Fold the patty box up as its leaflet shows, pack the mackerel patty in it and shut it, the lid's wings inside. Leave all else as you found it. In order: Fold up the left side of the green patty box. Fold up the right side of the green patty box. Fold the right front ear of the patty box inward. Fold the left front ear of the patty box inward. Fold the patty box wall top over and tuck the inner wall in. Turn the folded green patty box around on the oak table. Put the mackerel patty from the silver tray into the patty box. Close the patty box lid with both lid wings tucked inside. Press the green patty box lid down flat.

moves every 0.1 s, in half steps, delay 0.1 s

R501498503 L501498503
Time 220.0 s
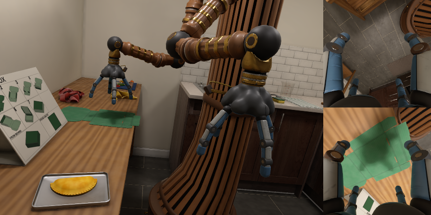C515 R439580564500600500530500405196t500390679i609500679m500609679r391500679e527523619 L558561395500600500470500595195t500610679i610500679m500390679r390500679e518499490

R501502503500498500500t500506500i494500500m500494500r506500500
R499508502500494500500t500512500i489500500m500489500r511500500
R499514502500488500500t500511500i489500500m500489500r511500500
R497518501500482500500t500508500i489500500m500489500r511500500
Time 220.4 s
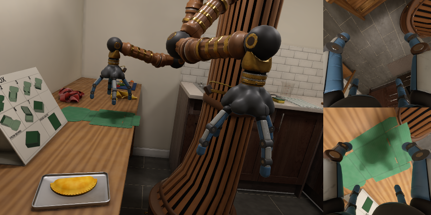C515 R438582564500600501535500406178t500401679i599500679m500599679r401500679e527523619 L558561395500600500470500595195t500610679i610500679m500390679r390500679e518499490

R497522501499480502500t500506500i489500500m500489500r511500500
R497524501497482501500t500505500i489500500m500489500r511500500
R497526503498482499500t500506500i489500500m500489500r511500500
R497522503500482500500t500507500i489500500m500489500r511500500
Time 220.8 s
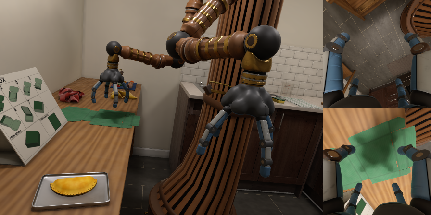C515 R437588564501600500548500412158t500409679i586500679m500586679r414500679e526522619 L558561395500600500470500595195t500610679i610500679m500390679r390500679e518499490

R497522501499480502500t500508500i489500500m500489500r511500500
R497522501499480502500t500508500i489500500m500489500r511500500
R495524502500482500500t500508500i489500500m500489500r511500500
R495524502500482500500t500509500i489500500m500489500r511500500
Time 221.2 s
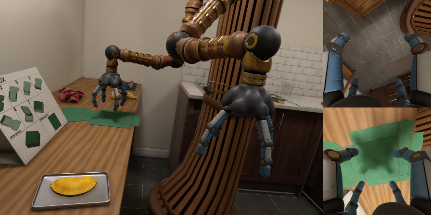C515 R436592564500600500559500420137t500418679i574500679m500574679r426500679e526522619 L558561395500600500470500595195t500610679i610500679m500390679r390500679e518499490

R497524503499480502500t500509500i488500500m500488500r512500500
R497524503499480502500t500509500i495500500m500495500r505500500
R497520503499484502500t500510500i495500500m500495500r505500500
R495514502499488502500t500511500i496500500m500496500r504500500
